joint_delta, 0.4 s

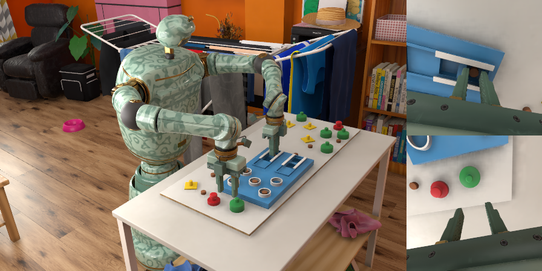R joints 119 43 -108 65 -110 104 -102, 643 -360 106, 0 0 -100, 100 -1 0, 41. L joints 113 10 -108 73 129 -92 87, 596 41 45, 0 0 -100, 0 100 0, 21. Torso joints 185. Base. Camera 1222 -1213 786, -55 71 -43, 81 59 -6

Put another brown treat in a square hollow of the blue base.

R500499500500500500500500 L531556504539523475506500 B500500500
